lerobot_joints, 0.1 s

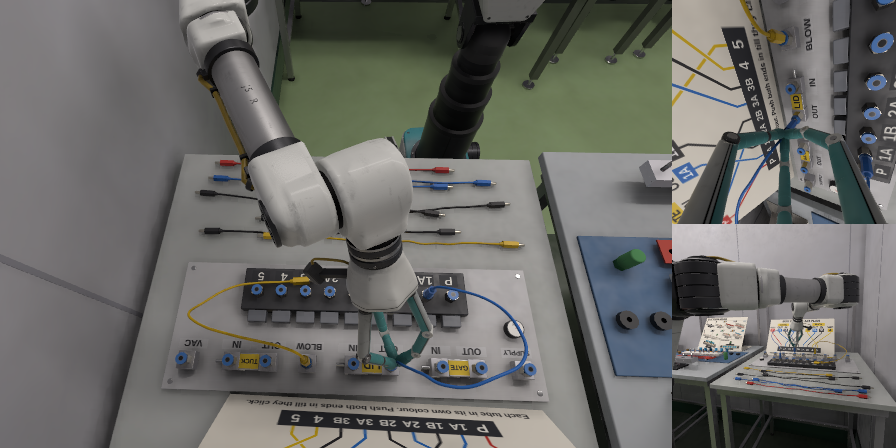R joints 95 60 -95 84 -92 56 67, 716 -304 100, 48 16 -86, -68 69 -25, 0, tips 0 -4 199, 3 3 198, -4 4 200. Torso joints 310. Base. Camera 762 -381 654, -43 0 -90, 3 100 -1
{"j1.pos": 95.5, "j2.pos": 59.8, "j3.pos": -95.3, "j4.pos": 83.5, "j5.pos": -92.3, "j6.pos": 55.8, "j7.pos": 66.6, "grip.pos": 0, "thumb_x.pos": 0.0, "thumb_y.pos": -4.1, "thumb_z.pos": 199.3, "index_x.pos": 2.8, "index_y.pos": 3.2, "index_z.pos": 198.4, "middle_x.pos": -4.3, "middle_y.pos": 3.7, "middle_z.pos": 200.2, "t1.pos": 309.8, "forward.pos": 0.0, "left.pos": 0.0, "turn_left.pos": 0.0}

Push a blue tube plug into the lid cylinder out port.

{"j1.pos": 95.2, "j2.pos": 59.8, "j3.pos": -95.3, "j4.pos": 83.4, "j5.pos": -92.4, "j6.pos": 55.5, "j7.pos": 66.6, "grip.pos": 28, "thumb_x.pos": 0.0, "thumb_y.pos": 23.7, "thumb_z.pos": 185.5, "index_x.pos": -28.0, "index_y.pos": -15.7, "index_z.pos": 179.7, "middle_x.pos": 31.4, "middle_y.pos": -18.1, "middle_z.pos": 178.5, "t1.pos": 309.8, "forward.pos": 0.1, "left.pos": 0.0, "turn_left.pos": 0.0}
